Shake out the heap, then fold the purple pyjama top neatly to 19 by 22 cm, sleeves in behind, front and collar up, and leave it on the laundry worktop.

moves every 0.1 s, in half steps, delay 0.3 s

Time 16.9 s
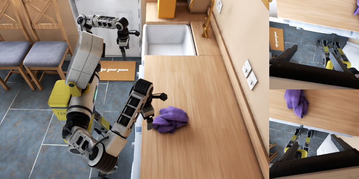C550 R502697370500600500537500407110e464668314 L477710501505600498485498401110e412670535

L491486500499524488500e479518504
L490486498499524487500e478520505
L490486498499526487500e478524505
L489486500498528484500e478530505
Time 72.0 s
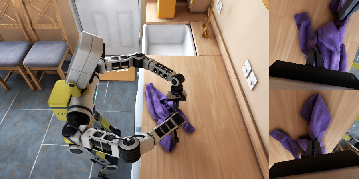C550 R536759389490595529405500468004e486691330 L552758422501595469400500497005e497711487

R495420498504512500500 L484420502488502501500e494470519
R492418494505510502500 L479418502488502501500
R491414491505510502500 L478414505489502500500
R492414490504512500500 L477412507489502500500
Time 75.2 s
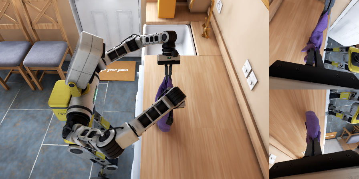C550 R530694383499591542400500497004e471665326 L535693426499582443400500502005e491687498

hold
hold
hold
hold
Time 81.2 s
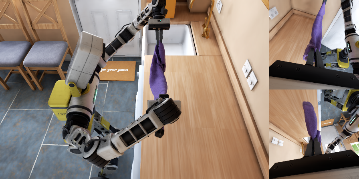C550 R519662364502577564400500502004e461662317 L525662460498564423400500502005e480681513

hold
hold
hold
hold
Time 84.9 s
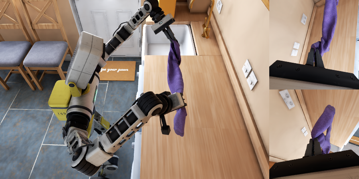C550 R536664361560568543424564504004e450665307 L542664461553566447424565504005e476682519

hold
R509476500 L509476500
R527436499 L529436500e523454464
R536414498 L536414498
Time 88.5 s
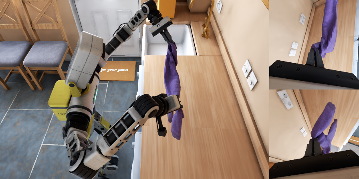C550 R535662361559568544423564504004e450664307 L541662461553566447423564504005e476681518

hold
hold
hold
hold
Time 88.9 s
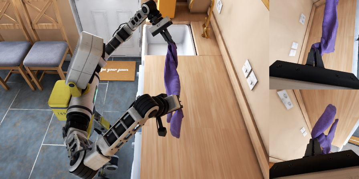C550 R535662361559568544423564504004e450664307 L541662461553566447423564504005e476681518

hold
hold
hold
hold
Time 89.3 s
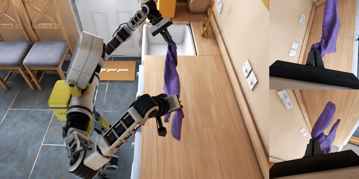C550 R535662361559568544423564504004e450664307 L541662461553566447423564504005e476681518

hold
hold
hold
hold
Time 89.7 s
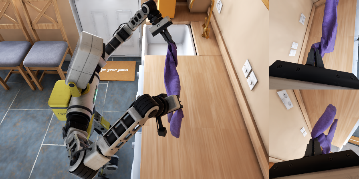C550 R535662361559568544423564504004e450664307 L541662461553566447423564504005e476681518

hold
hold
R525504494499502493500 L525504498503498493500
R551508488498504486500 L552508492505496485500
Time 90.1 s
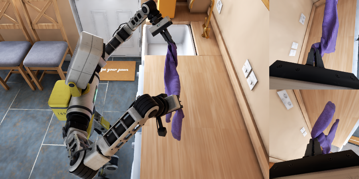C550 R535662361559568544423564504004e450664307 L541662461553566447423564504005e476681518

R571514484495504482500e519502511 L571514488504494482500e515502485
R578514482495504482500 L578514487504494482500e517502481
R580514483495504482500 L580512488504494482500
R585516481497506483500 L585514486504494482500
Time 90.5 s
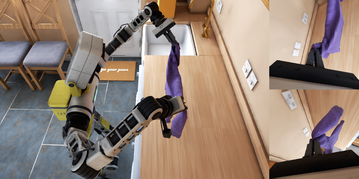C550 R542663359564564542428569505004e452665308 L548663460558564449428569504005e478682517

R587518482497506483500 L587518486504494482500
R584518485495504482500 L586518488504494482500
R578520487495504482500 L580520492505492480500
R573524489497504483500 L572522495504494482500
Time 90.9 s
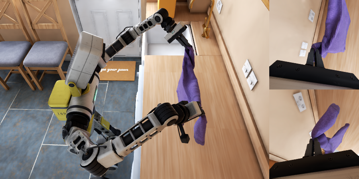C550 R560666355573557537437578504004e459667311 L566666456567557453437577503005e482683511

R567530493498504490500 L567528497503496488500
R563536496 L565536496
R563544497 L563546497
R559550496 L558550498
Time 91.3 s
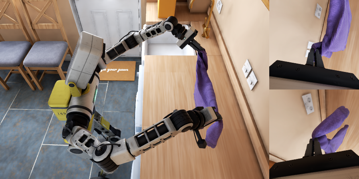C550 R577671352580550533446584503004e467671316 L583671455576550458446584503005e488686504

R545554498 L545554498
R527556499 L529554500e507520494
R505558498 L506558501
R489560500e480512462 L488560501
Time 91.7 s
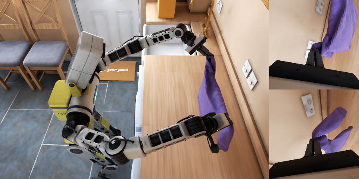C550 R591683352580550533446584503004e479678325 L597683454576550458447585503005e493690493

R474562499 L472564503
R462564501 L462564503
R455564502 L455566502
R453564503 L453566501
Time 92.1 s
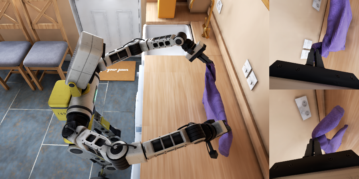C550 R590696352581549533447585503004e476682318 L596696454577549459447585503005e492698502

R453564503 L453564503
R453560503 L453560503
R451558502 L451558502
R446558502 L446558502e464520541
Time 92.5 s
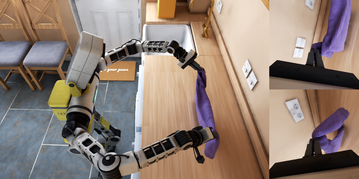C550 R581709352581549533447585503004e470683311 L587709454577549459447585503005e487704511

R444558503e466518467 L444556503e462516540
R441556504 L442556502
R442556502 L442556502
R441552504 L442552502
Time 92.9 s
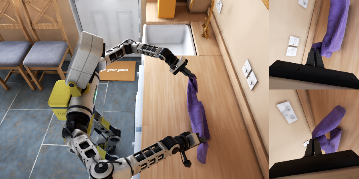C550 R568723353581549533447585503004e461685302 L574723455577549459447585503005e478711523

R441552504 L442550502
R444550503 L442548502499500502500
R442550502500498509500 L442550502500502509500
R439550503502498516500 L440550502499502517500
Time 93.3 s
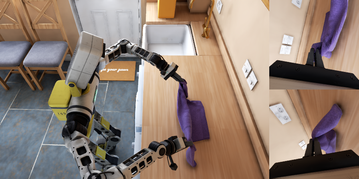C550 R556735354581549533447585503004e453693295 L562735456577549458447585503005e469716530

R439550503502498521500 L437552503499502522500
R437554504504498521500 L437552503499502522500
R437550504504498521500 L437550503499502522500
R437548504503498523500 L437548503499502522500
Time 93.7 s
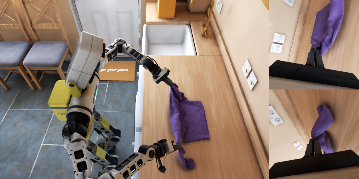C550 R543746354575557534439579504004e447697291 L548745456571557457439579503005e462717534

R441544504503496523500 L440544502499504522500
R446542504504496521500e476520489 L445540501501504522500
R453536503504498521500 L452536500501502522500
R459530504502498521500 L461530500499502522500
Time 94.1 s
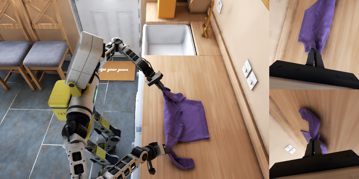C550 R531755355566566536428569505004e443699290 L537755457562565456429570503005e458717537

R477516503501498512500 L476518500
R493506501 L491506500499500506500
R498502499501500503500
R500500500 L502498501
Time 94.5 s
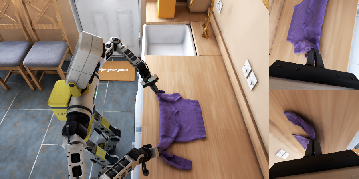C550 R521762356555574539419558505004e439703288 L527762457550574455419558505004e454717539

hold
hold
hold
R495514496 L496514505
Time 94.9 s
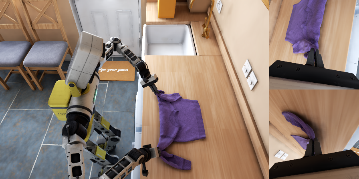C550 R521762356554574539418557505004e439702288 L527762457549574455418557504004e454717538

R491526491500500500514 L491528509500500500513
R493522492 L492522507
hold
hold
R500500500500500500517 L500502500500500500517
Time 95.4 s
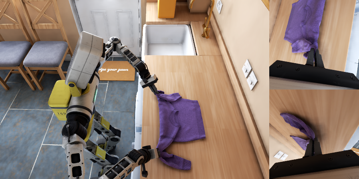C550 R520765355554574539418557505018e438704288 L526765458549574455418557504017e453717539

hold
R498496499500500500518 L497496501500500500518
R493476497 L493476501
R486450496500500500517 L488450503500500500517
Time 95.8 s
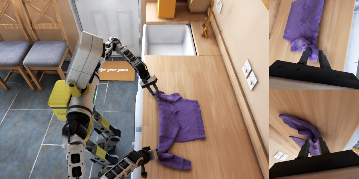C550 R519766355554574540418557505035e438704288 L526766459550574455418557504034e453718539

R482428496 L484428506
R484416497500500500506 L485416509502500501506
R496418500500500504500 L494418513506498505500
R506426505500500511506 L507424514511496509506e525474494
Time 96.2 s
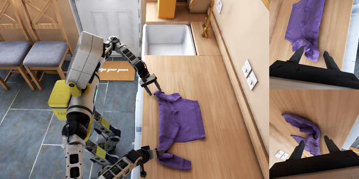C550 R517759354554574539418557505070e433703287 L524758459550574455418557504069e450714540

R519428511501500513500 L522428519513494510500
R526426516501500513505e547454517 L529428524513492510506
R532426521501500513500e552448521 L533428528513494510500
R540426524501500513506e558448528 L539428531513494510505
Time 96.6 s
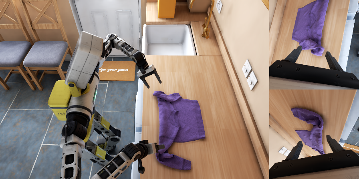C550 R517741355550577539415553505082e435699287 L523741462547579460416554506081e454709539

R543428526501500513500e561448536 L545430531515494511500
R545430527501500513506 L547430532515492511506
R546432525501500512500 L547434532513492510500
R546438525501500512505 L545438531514494508506
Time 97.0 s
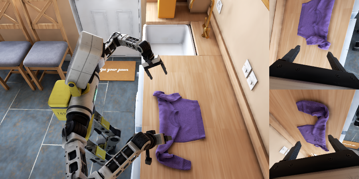C550 R524725359542582540410544505093e447688293 L531725468543586471412546506092e464704534

R543442526501500513500 L543442530514494508500
R540446524501500513506 L540446529515492511505
R533454519501500512500 L534454526515492511500
R524462515501500512500 L527462519514494508500
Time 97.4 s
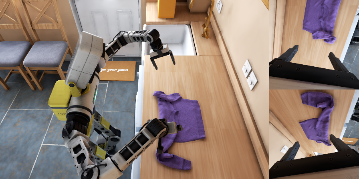C550 R534711365534585540406535505104e459679304 L541711475537591482408538507104e474696525

R514478508 L515478511
hold
hold
L500500500
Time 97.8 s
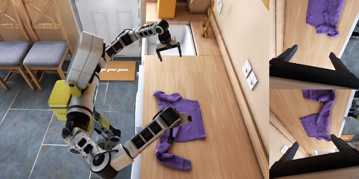C550 R541701369526587541404526505110e467675312 L548702480530595492405531506109e480689517

R502504501499502502492 L501504498500498500492
R503522508496506505500 L500522480500494504500
R503546517495508506492e508498510 L499546462499492508493
R505562522494510508500 L501562448498490510500
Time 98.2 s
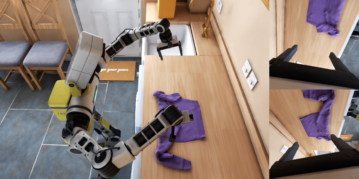C550 R541701369526587541404526505110e467675312 L548702480530595493405531506109e480689517

R508568526493510510492 L500570441496490509491
R509576528491510509500 L500574436496490509500e520522480
R508580530491512509492 L501578435498490510492
R507578529494512508500 L501578435498490510500
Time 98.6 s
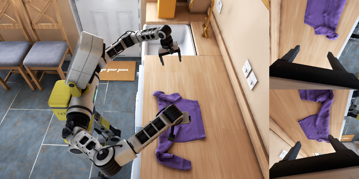C550 R542710372524590537403522510094e469675314 L548710473526596494403526500094e483692515

R507578527494510508492 L499576438496490509492
R507574523493510510500 L500572447496488509500
R505566522493510510494 L498566455496488509494
R505560518494512508500 L497560463497490507500
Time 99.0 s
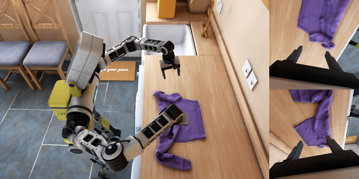C550 R544728379519594529403515518070e476679320 L548729457519598493402518491069e489700508

R504556515494512508494 L496556470499490508494
R502554514494512508500e521508531 L495554472499488508500
R503552512491512509493e520510533 L496552474499488508494
R503548512491512509500e519516531 L495548478498490510500
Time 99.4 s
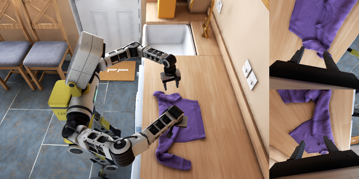C550 R545741383515596524403509524064e480682325 L547741449514599492402512483063e491705504

R502546510494512508494e518518528 L496544479498490510493
R500540509494512508500 L497538481499488508500
R501530507494510508500 L498532486499488508500
R500516504496506505500 L497518492
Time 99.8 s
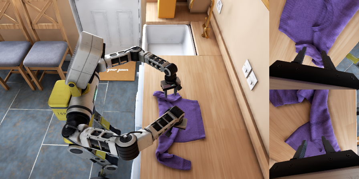C550 R545752386510598517406504533051e485685332 L546753444508599492403505475051e493710500

hold
hold
hold
hold
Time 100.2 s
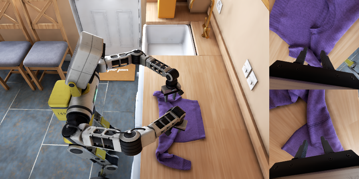C550 R546759387505599512408500539045e488688337 L546759440503600492405500468044e494713497

hold
R499514497 L500514500
R498530495 L501528498e501506498
R497538492 L501536498
R497536492 L501534498
